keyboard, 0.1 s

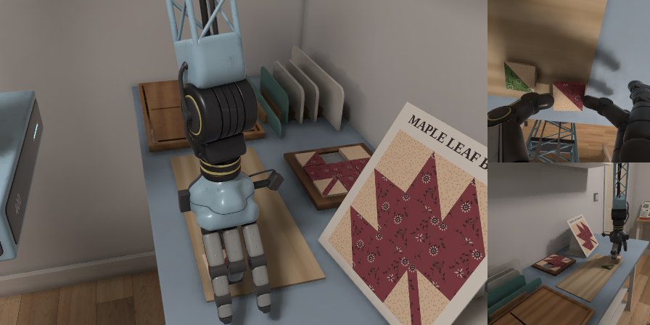R -30 551 568, 1 100 -2, 33 -2 -94, 47, tips 0 -37 159, 30 110 168, 0 34 162, -30 110 168. Camera 598, 0 53 85, 100 -1 0

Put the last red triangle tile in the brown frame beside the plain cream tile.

> d1 r1 w5 x2
